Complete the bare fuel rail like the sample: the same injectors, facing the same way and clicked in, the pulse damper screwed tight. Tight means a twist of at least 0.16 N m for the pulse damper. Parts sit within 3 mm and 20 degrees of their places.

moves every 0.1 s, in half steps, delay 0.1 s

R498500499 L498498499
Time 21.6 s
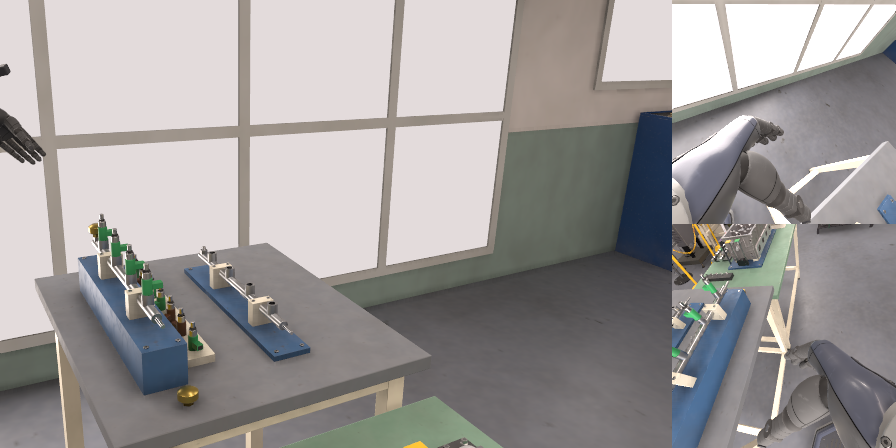C518 R325617544547572551541533415096t515488623i521606624m504606625r487607622l472604602e251638554 L309595667573568490522464409096t515512623i521394624m504394625r487393622l472396602e277601588

hold
B501503498
R497498501 B503507496
B504510493
L497502505 B505512491
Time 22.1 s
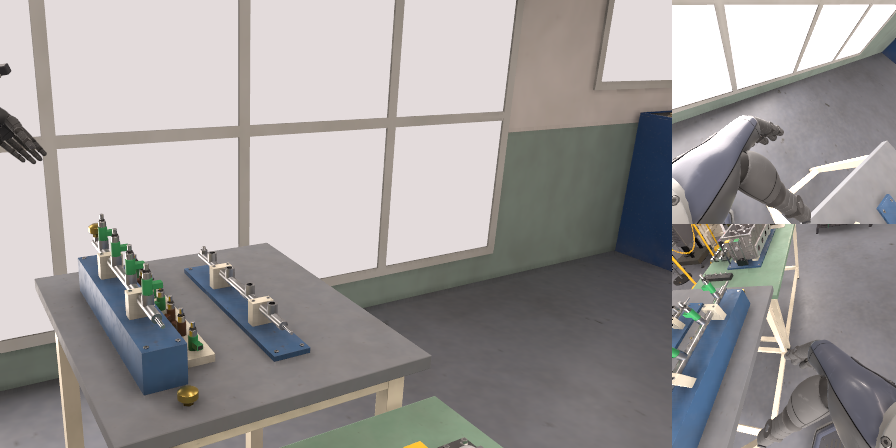C518 R325617545547572550540533415096t515488623i521606624m504606625r487607622l472604602e251637556 L310595668572568490521464409096t515512623i521394624m504394625r487393622l472396602e278600590

B506515490
B507519488
B508522486
B509524484
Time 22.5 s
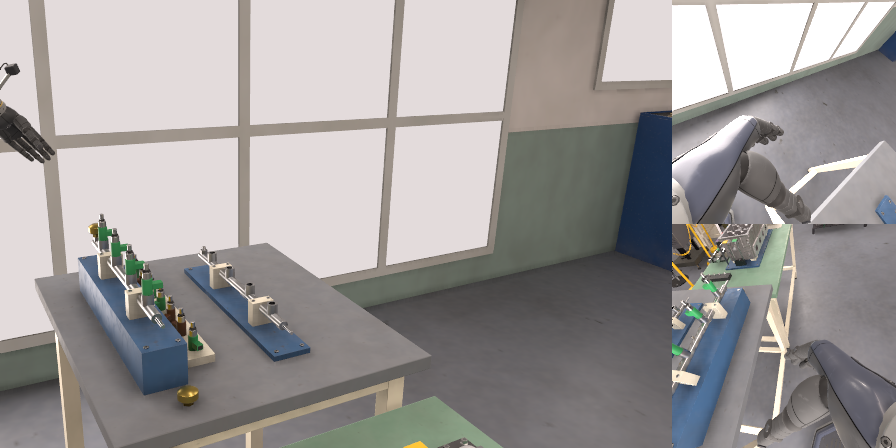C518 R325617549549572549538533413096t515488623i521606624m504606625r487607622l472604602e251637561 L314595672572568488518464409096t515512623i521394624m504394625r487393622l472396602e279601594

B511527482
B512530480
B513532478
B514535476
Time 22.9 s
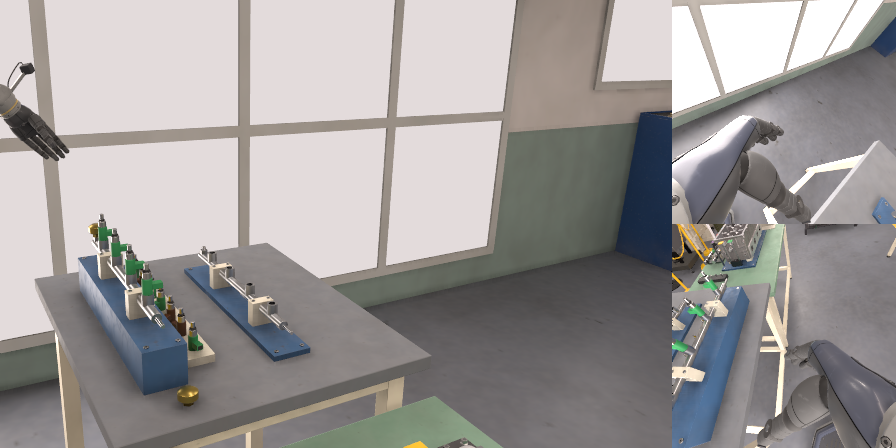C518 R324617556551572546533533411096t515488623i521606624m504606625r487607622l472604602e252637572 L320595679571568484513464408096t515512623i521394624m504394625r487393622l472396602e281601603

B516538474
B517541473
B517543471
B518545470
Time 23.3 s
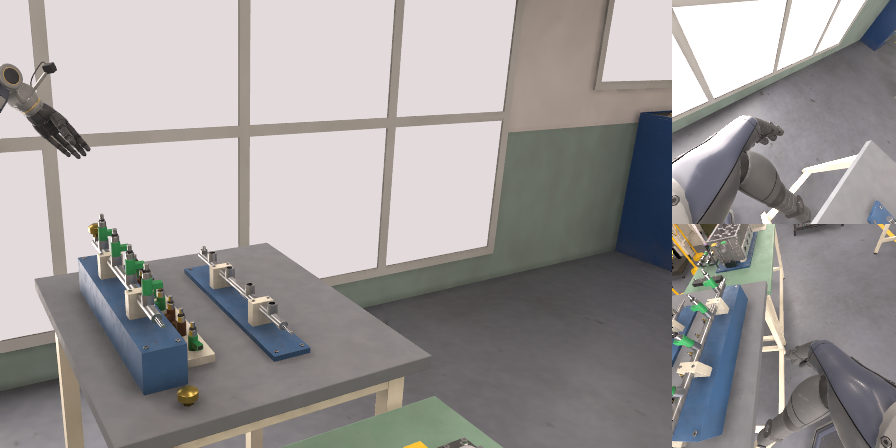C518 R325617565555572542526533409096t515488623i521606624m504606625r487607622l472604602e254637587 L331595689570568478506464407096t515512623i521394624m504394625r487393622l472396602e285601616

B519547468
B520549466
B521551465
B523554464
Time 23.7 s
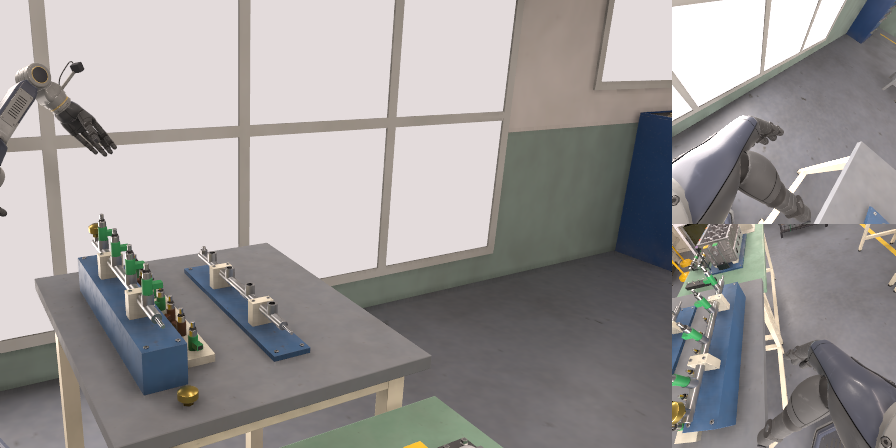C518 R326616577559572536516533407096t515488623i521606624m504606625r487607622l472604602e258637606 L344595699567568471497464407096t515512623i521394624m504394625r487393622l472396602e292601632

B523556463
B524557462
B525558460
B525560459
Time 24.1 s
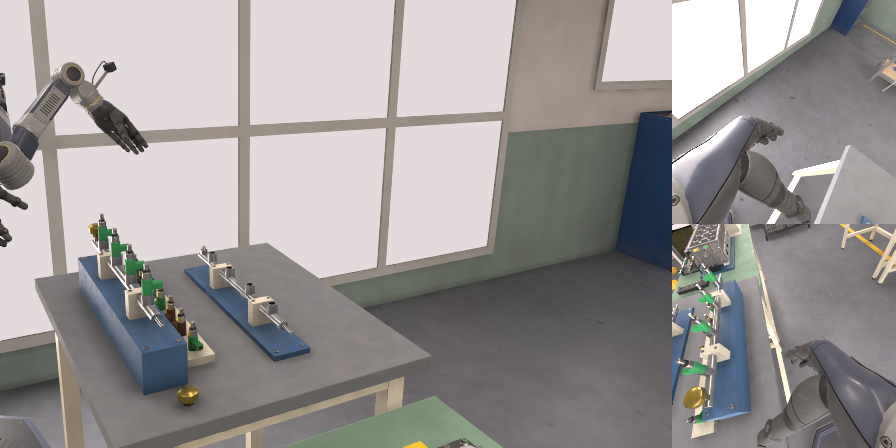C518 R330617591563572529505533406096t515488623i521606624m504606625r487607622l472604602e265637628 L362595711563568463486464408096t515512623i521394624m504394625r487393622l472396602e302601649

B525561458
B527563457
B528564457
B527565456
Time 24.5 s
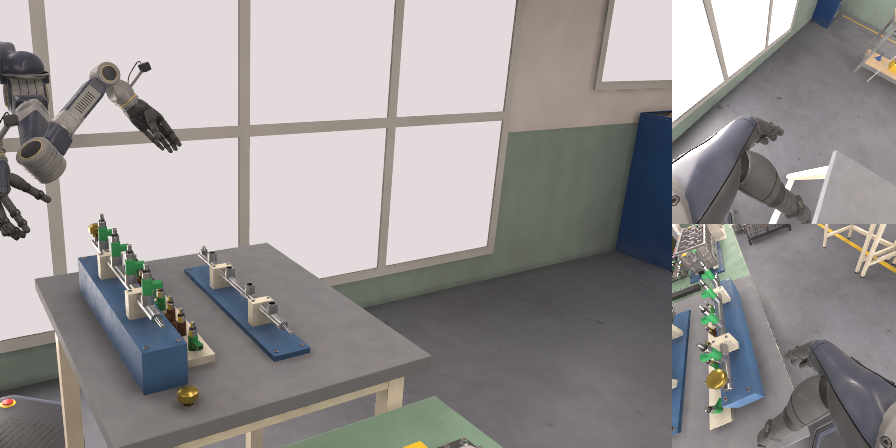C518 R336616607566572519491533406096t515488623i521606624m504606625r487607622l472604602e280637656 L386595721557568455472464411096t515512623i521394624m504394625r487393622l472396602e320601671

B527566455
B528567455
B529567455
B529567454
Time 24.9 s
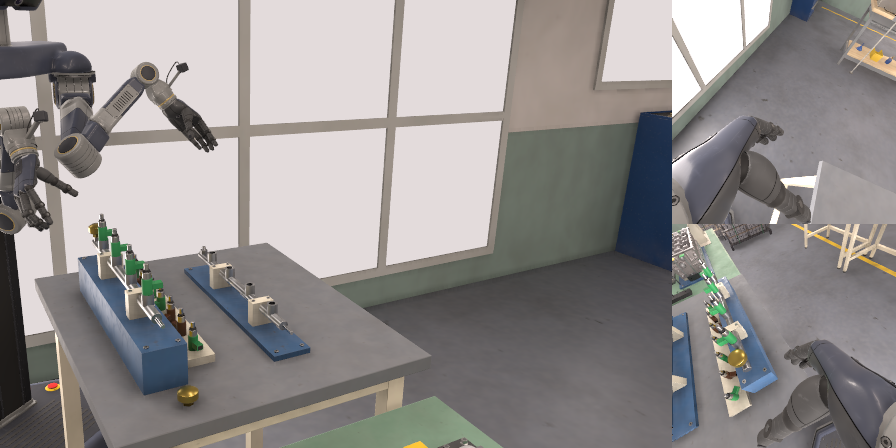C518 R344616621568572511480533408096t515488623i521606624m504606625r487607622l472604602e291637673 L407595727551568448462464415096t515512623i521394624m504394625r487393622l472396602e333601684

B529568454
R498500499 B529568454
B529568453
B529568453
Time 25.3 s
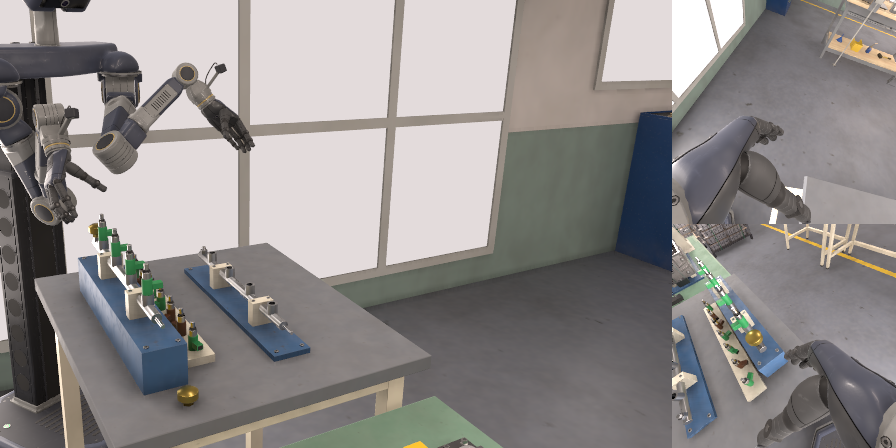C518 R354617634569572501467533412096t515488623i521606624m504606625r487607622l472604602e310637694 L432595731543568441450464421096t515512623i521394624m504394625r487393622l472396602e353601699

B529568454
B529568454
B529568454
B529567455
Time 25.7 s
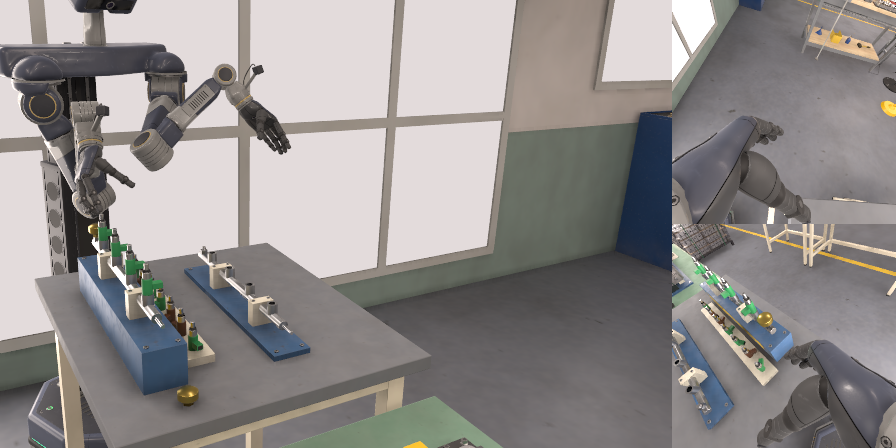C518 R367616647568572491454533417096t515488623i521606624m504606625r487607622l472604602e331637712 L458595731534568435439464430096t515512623i521394624m504394625r487393622l472396602e374601711

B528566455
B527565456
B527564456
B527563457
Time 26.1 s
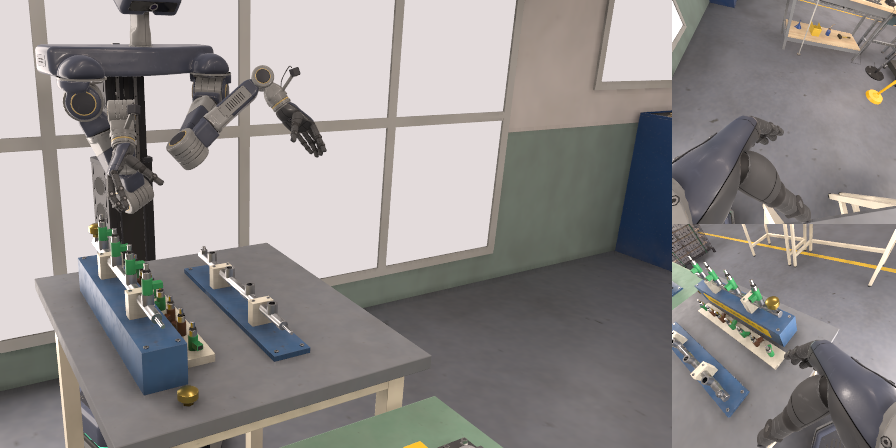C518 R381617657566572482443533425096t515488623i521606624m504606625r487607622l472604602e355637727 L483595727525568431430464439096t515512623i521394624m504394625r487393622l472396602e397601719

B526562458
B526561459
B525559460
B524558461
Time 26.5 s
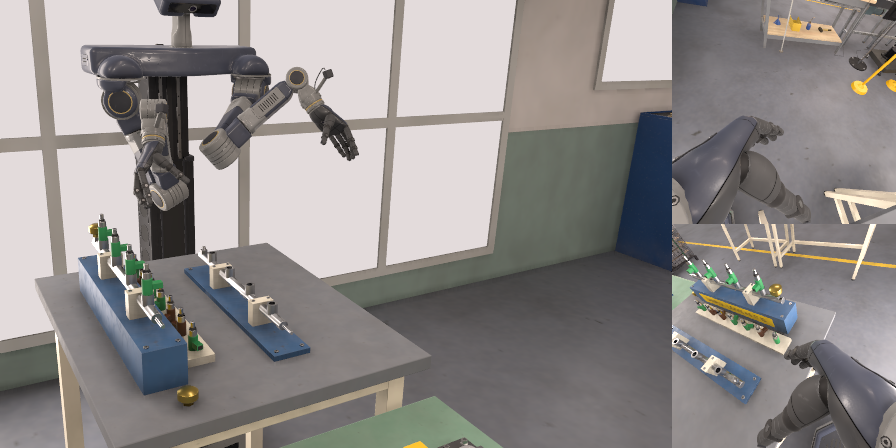C518 R395616664563572473434533433096t515488623i521606624m504606625r487607622l472604602e378637737 L505595721515568428422464449096t515512623i521394624m504394625r487393622l472396602e419601724

B523556462
B523554463
B522552465
B520550466
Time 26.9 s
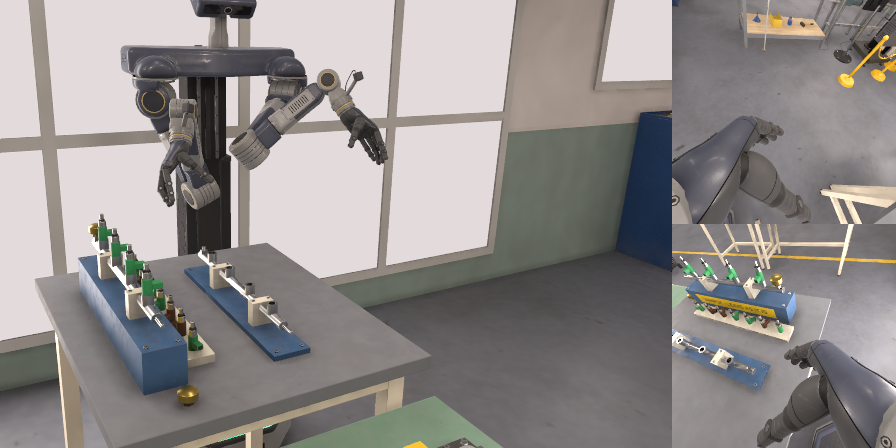C518 R410616670559572465425533442096t515488623i521606624m504606625r487607622l472604602e406637745 L527595711506568427416464460096t515512623i521394624m504394625r487393622l472396602e444601726

B519548467
B519546469
B518544471
B517542472
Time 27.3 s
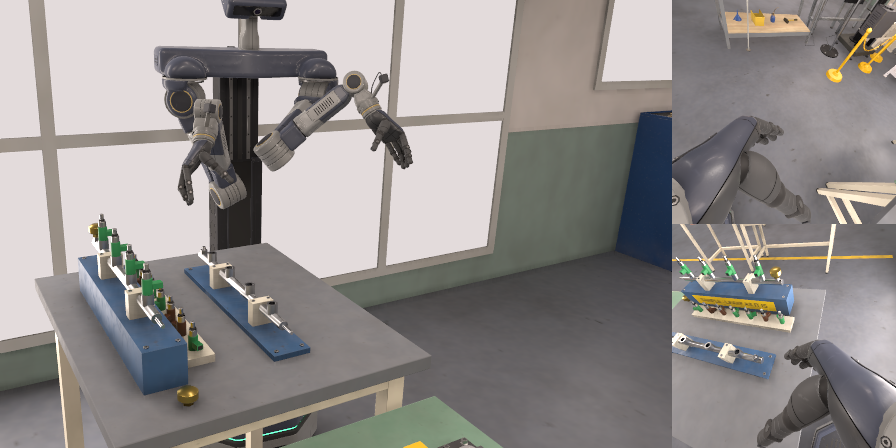C518 R420616673556572459420533449096t515488623i521606624m504606625r487607622l472604602e420637747 L540595703499568427413464467096t515512623i521394624m504394625r487393622l472396602e457601725

B516539473
B515536475
B513533478
B512531480
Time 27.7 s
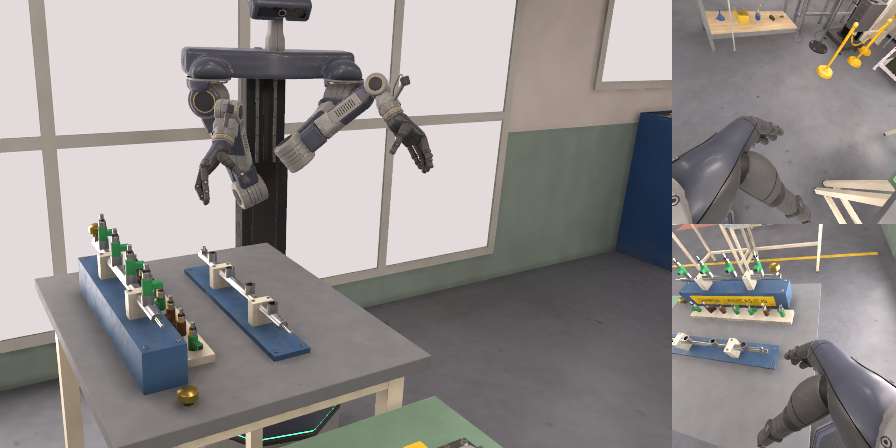C518 R430617674552573455416533456096t515488623i521606624m504606625r487607622l472604602e436637749 L552595694493568427410464475096t515512623i521394624m504394625r487393622l472396602e471601724

B511528481
B510526482
B509523485
B508520487
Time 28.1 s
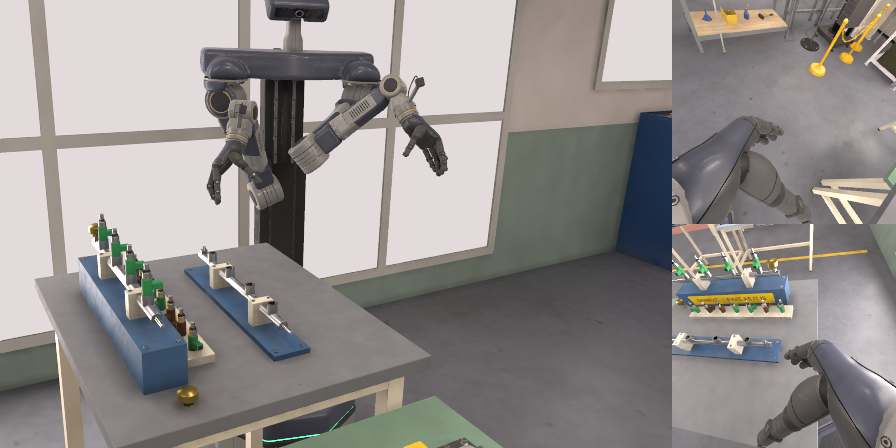C518 R437616675549572452414533461096t515488623i521606624m504606625r487607622l472604602e448637749 L560595688489568428409464480096t515512623i521394624m504394625r487393622l472396602e481601722

B507516489
B505513491
B504511493
B503508495
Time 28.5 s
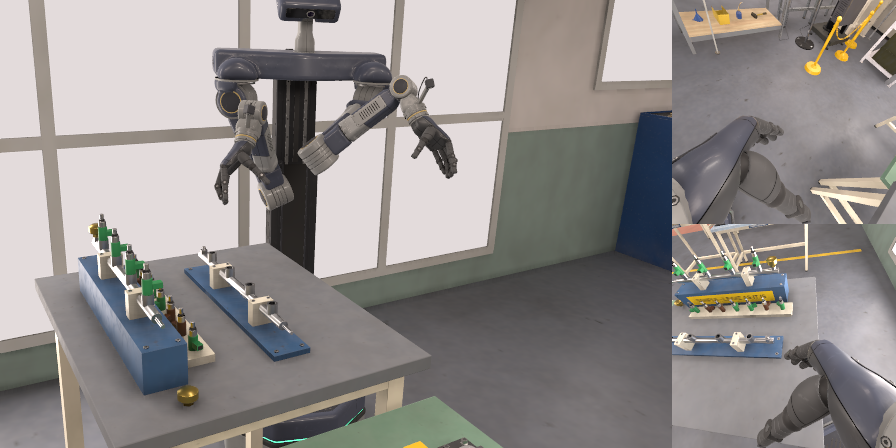C518 R442617675548573450413533464096t515488623i521606624m504606625r487607622l472604602e455637749 L565595683486568428408464483096t515512623i521394624m504394625r487393622l472396602e487601720

B502504497
hold
hold
hold
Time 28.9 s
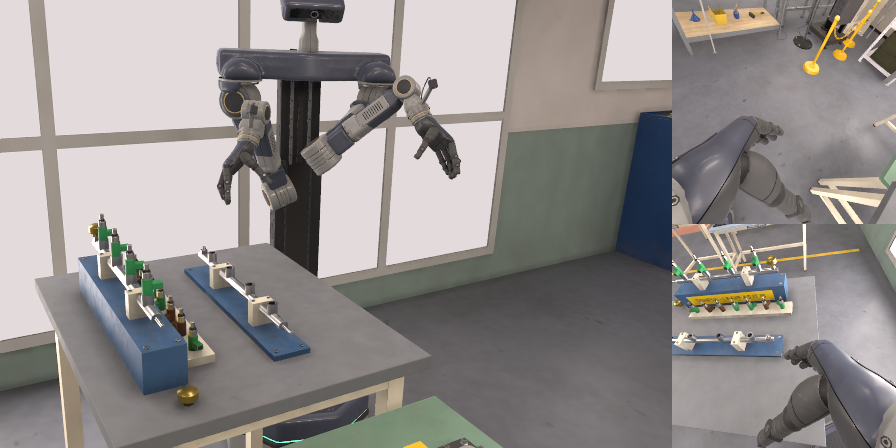C518 R443616675547573450412533465096t515488623i521606624m504606625r487607622l472604602e457637748 L567595682485568428408464484096t515512623i521394624m504394625r487393622l472396602e489601720

hold
hold
hold
B501501499
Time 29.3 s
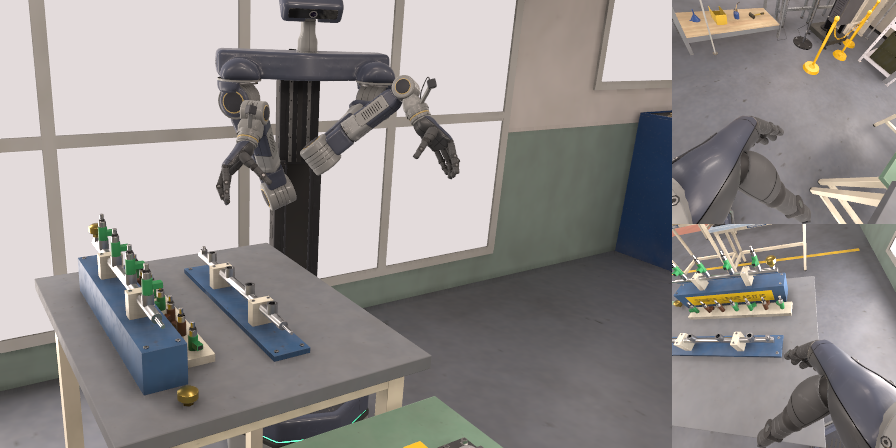C518 R443617675547572450412533465096t515488623i521606624m504606625r487607622l472604602e457637748 L566595682485568428408464484096t515512623i521394624m504394625r487393622l472396602e489601720

B504504497
B508508493
B512512490
B516516487
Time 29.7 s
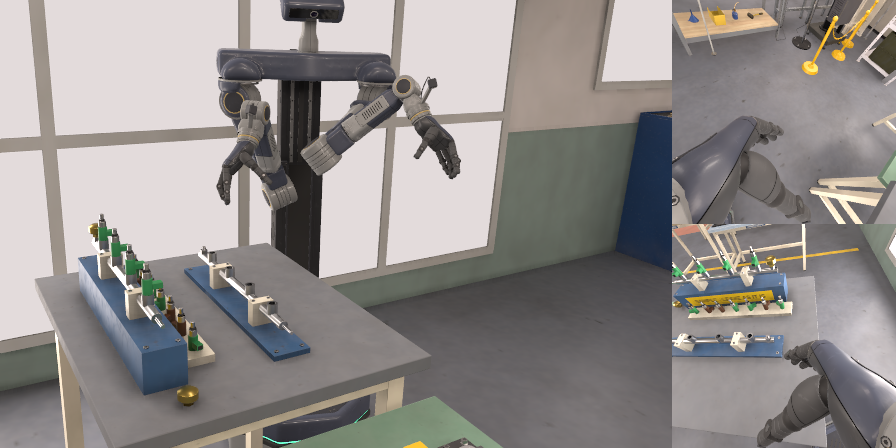C518 R443617674547572449412533467096t515488623i521606624m504606625r487607622l472604602e460637746 L567595679484568428408464486096t515512623i521394624m504394625r487393622l472396602e492601717

B520520484
B523524480
B526527477
B530530475
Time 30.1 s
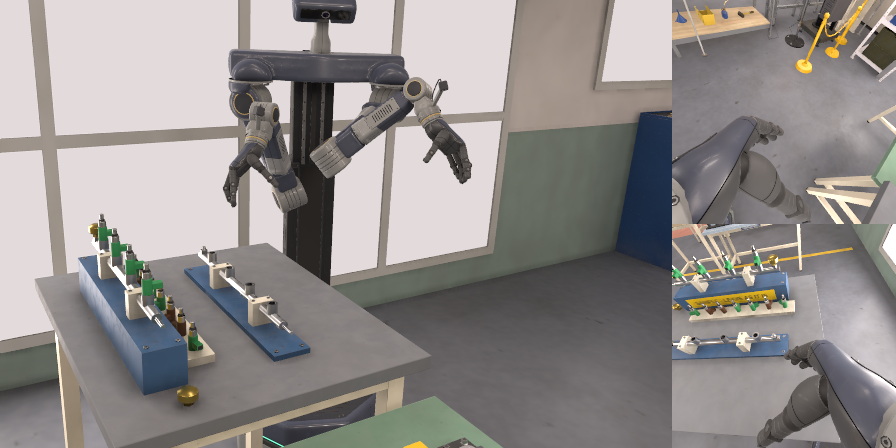C518 R448617669544572447410533471096t515488623i521606624m504606625r487607622l472604602e468637742 L572595669481568429407464490096t515512623i521394624m504394625r487393622l472396602e498601711

B534533473
B536536470
B539538467
B542540465
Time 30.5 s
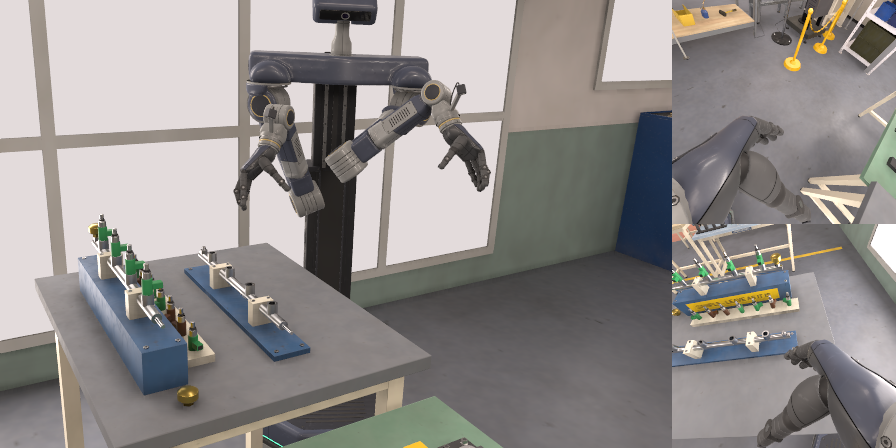C518 R457617661539572443408533478096t515488623i521606624m504606625r487607622l472604602e482637731 L580595650475568431407464498096t515512623i521394624m504394625r487393622l472396602e509601698

B544543464
B546545462
B548546460
B549547459
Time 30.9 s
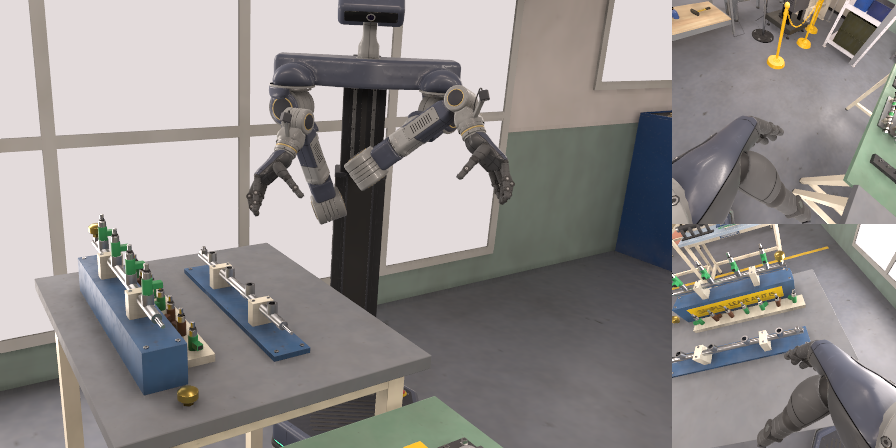C518 R467617647532572439406533490096t515488623i521606624m504606625r487607622l472604602e503637710 L588595620466568435407464510096t515512623i521394624m504394625r487393622l472396602e525601674

B550549459
B551549458
B551549457
B551550457
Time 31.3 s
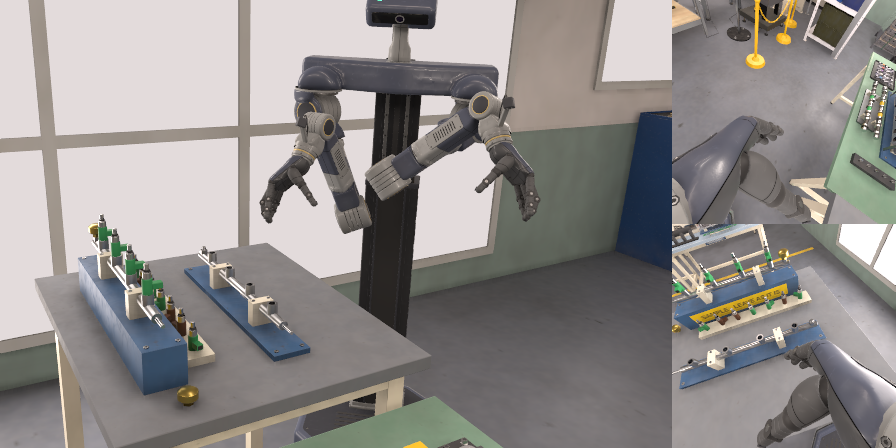C518 R475616633524572436406533501096t515488623i521606624m504606625r487607622l472604602e516637695 L592595592459568439409464521096t515512623i521394624m504394625r487393622l472396602e534601656

B552550458
B551549458
B550548459
B549547460
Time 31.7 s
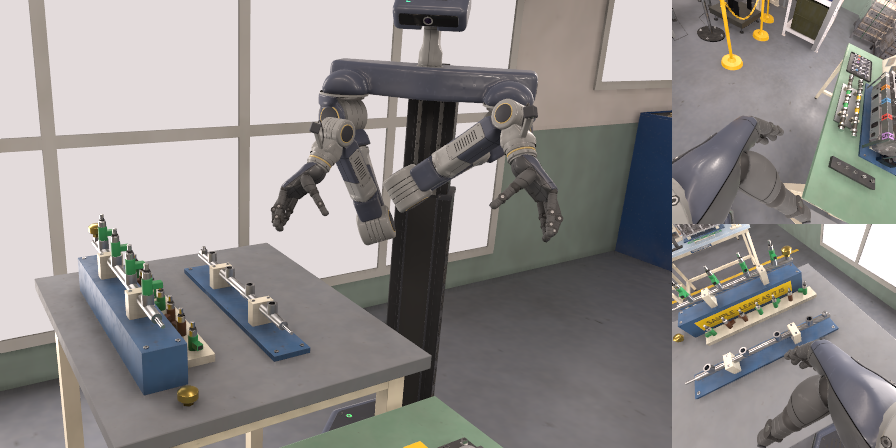C518 R481616616516572433407533514096t515488623i521606624m504606625r487607622l472604602e530637672 L592595560451568445413464532096t515512623i521394624m504394625r487393622l472396602e544601631

B548546461
B545544462
B543543464
B541541466
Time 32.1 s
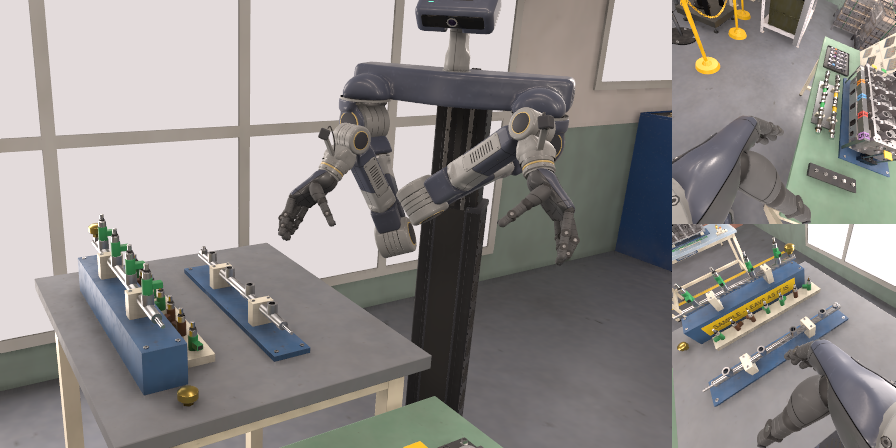C518 R485617599507573432409533525096t515488623i521606624m504606625r487607622l472604602e541637649 L588595531445568452417464543096t515512623i521394624m504394625r487393622l472396602e549601607

B539538468
B536535470
B533532472
B529529475
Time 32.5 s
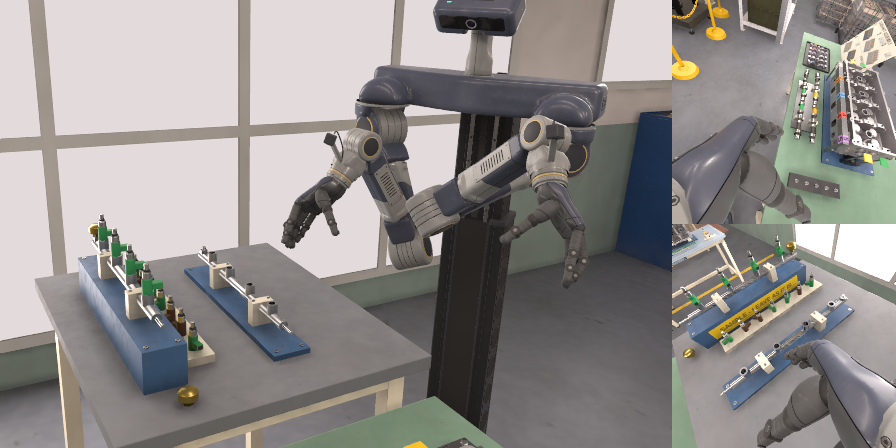C518 R488617584499573431412533535096t515488623i521606624m504606625r487607622l472604602e549637626 L582595504440568458423464552096t515512623i521394624m504394625r487393622l472396602e552601583

B526526478
B523523481
B519519484
B515515487
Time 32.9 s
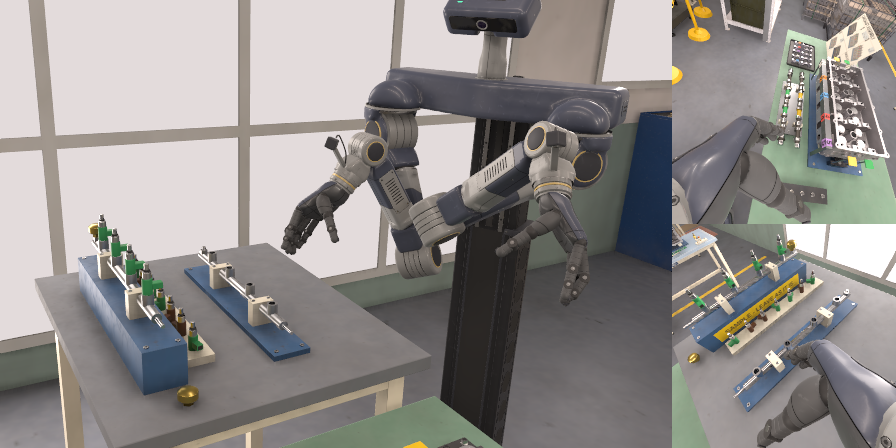C518 R488616576495572431415533540096t515488623i521606624m504606625r487607622l472604602e551638616 L577595491438568462426464557096t515512623i521394624m504394625r487393622l472396602e552601573

B511511491
B507508494
hold
hold
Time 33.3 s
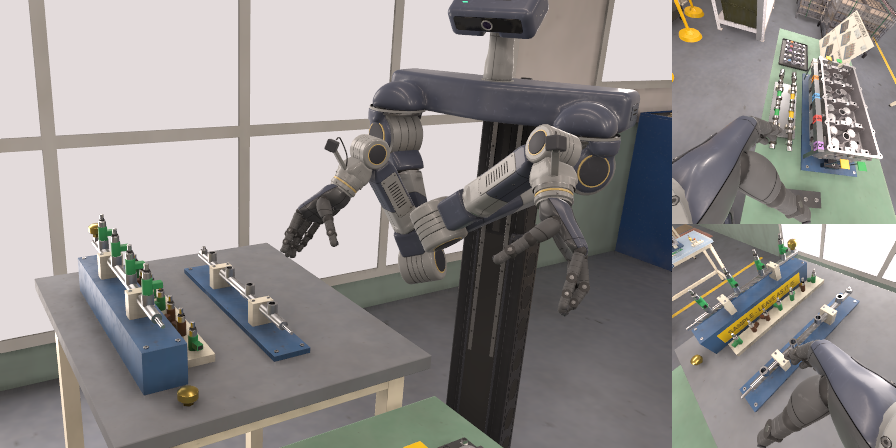C518 R488617572493573432416533543096t515488623i521606624m504606625r487607622l472604602e552638610 L575595483436568464428464559096t515512623i521394624m504394625r487393622l472396602e552601567

hold
hold
hold
hold
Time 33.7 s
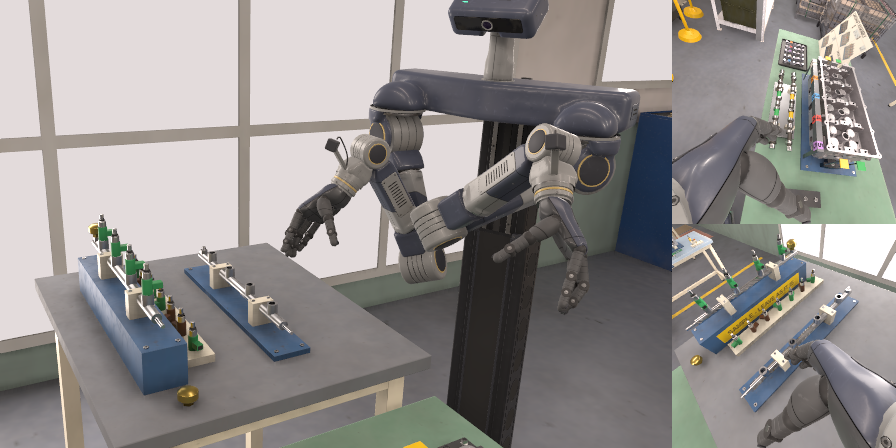C518 R488616572493572431416533543096t515488623i521606624m504606625r487607622l472604602e552638610 L575595484436568464428464559096t515512623i521394624m504394625r487393622l472396602e552601567

hold
hold
hold
hold
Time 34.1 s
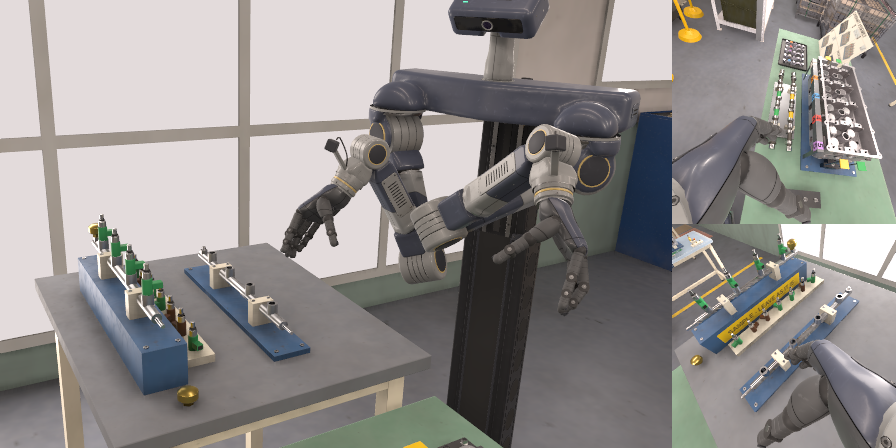C518 R488617572493572431416533543096t515488623i521606624m504606625r487607622l472604602e552637609 L575595484436568464428464559096t515512623i521394624m504394625r487393622l472396602e552601567

Ri499500500m500490500r500497501
Ri497500500m500466493r500476499l501488505
Ri495500500m501445471r501442481l505457504
Ri495500500m502450457r502440455l507437481
Rm502472461r502461450l505449456
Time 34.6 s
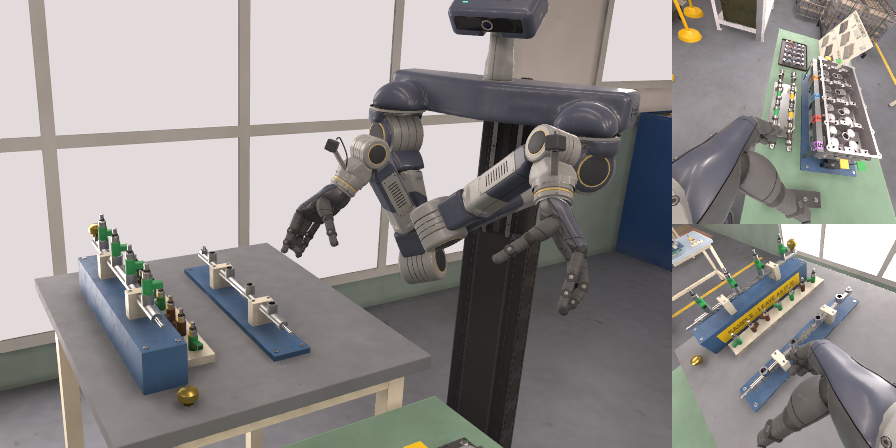C518 R488617572493572431416533543085t515488623i518605624m505571617r487578620l473588608e552637609 L575595484436568464428464559096t515512623i521394624m504394625r487393622l472396602e552601567

Rm501492479l503477458
Rm501497492r501499488
Rm500500495l500502493
Rm500500496r501500498l500501496
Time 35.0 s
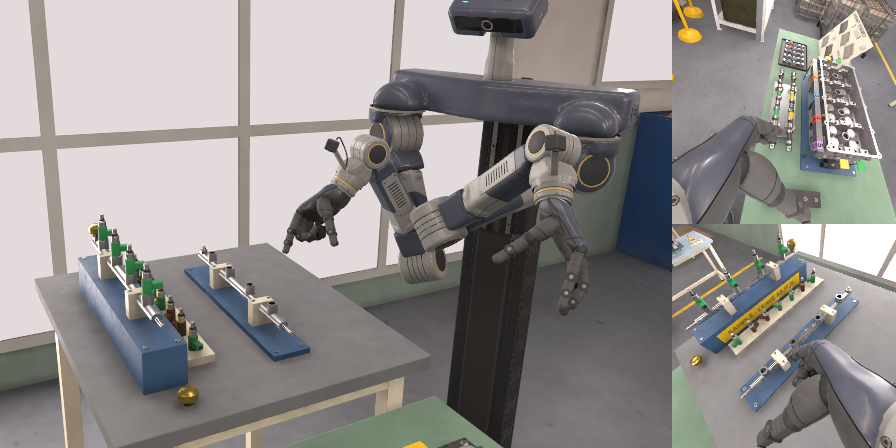C518 R488617572493572431416533543072t515488623i515605624m506544578r489540571l479538565e552637609 L575595484436568464428464559096t515512623i521394624m504394625r487393622l472396602e552601567

Rr500500496l500500496
hold
hold
hold
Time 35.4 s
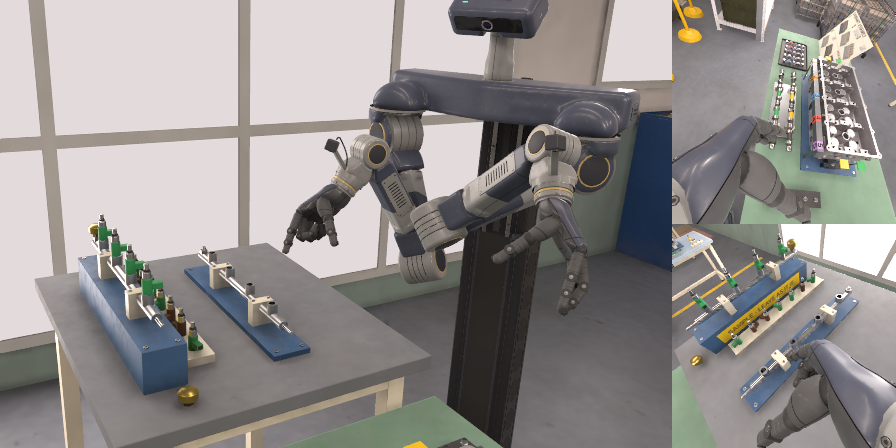C518 R488617572493572431416533543072t515488623i515605624m506544575r490540567l478539560e552637609 L575595484436568464428464559096t515512623i521394624m504394625r487393622l472396602e552601567

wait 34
R485504490510488507500t500502501i500494502
R469510477522474514500t500510502i500484502
R458514469529464517500t500512501i500484501
R453514464532460521500t500513501i500489500
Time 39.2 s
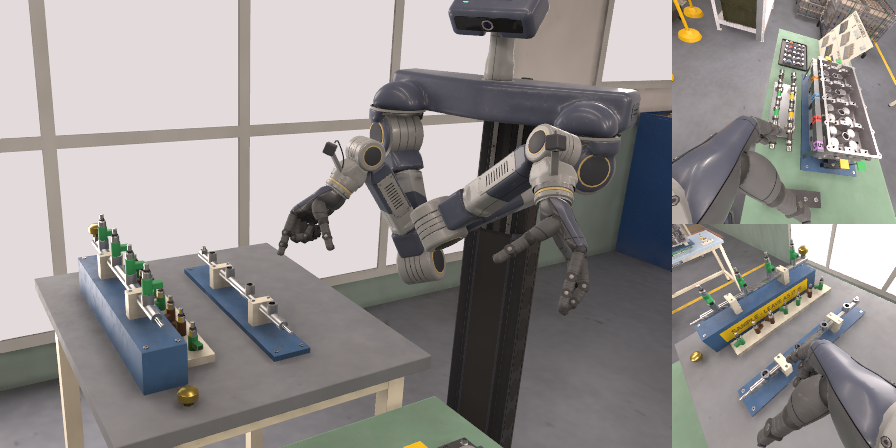C518 R484618570496578437411525537066t515490624i515599626m506544575r490540566l478539559e551637607 L575595484436568464428464559096t515512623i521394624m504394625r487393622l472396602e552601567

R453516464534458522500i500491499
R453516464534458522500i500488500
R454516463534458522500t500503498i500488500
R454516463533458524500t500507499i500495500
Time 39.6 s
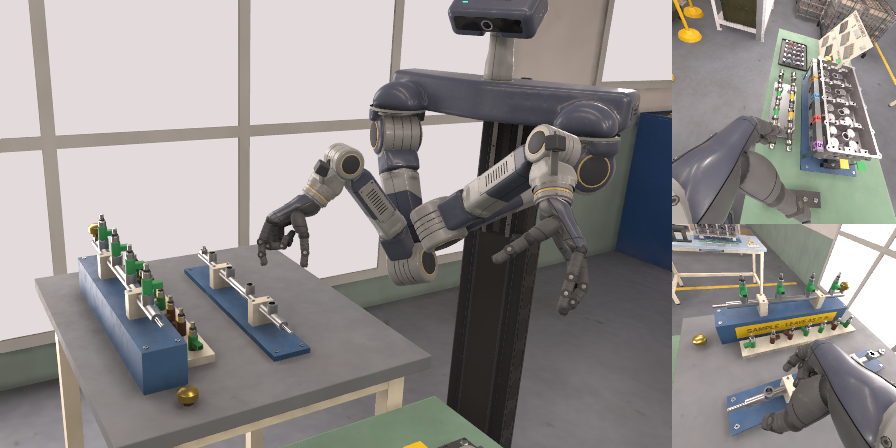C518 R474622562500591459401504510044t515504625i515582625m506544575r490540566l478539559e544636601 L574595484436568464428464559096t515512623i521394624m504394625r487393622l472396602e552601567

R452518462533458524500t500510500i500497500
R454518463534458522500t500511500
R456518464534458522500t500503500i500494500
R456518464533458524500t501516498i502481496m500500497r500501498l500501498
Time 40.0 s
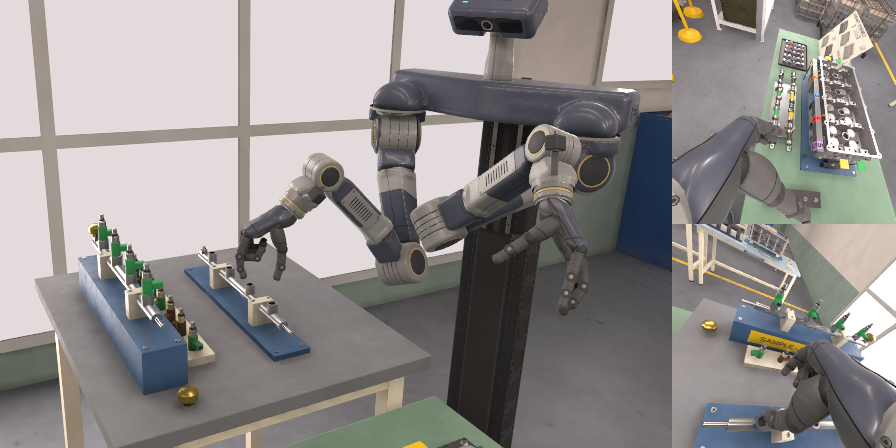C518 R462627555494599484403490476032t515513625i515576625m506544574r490540566l478539559e538634597 L574595484436568464428464559096t515512623i521394624m504394625r487393622l472396602e552601567

R457520462531456523500t500503500i500501500m500500499r500501500l500501500
R457520462532456521500m500500501
R456520464534458522500m500500502r500500501
R456520464533458524500
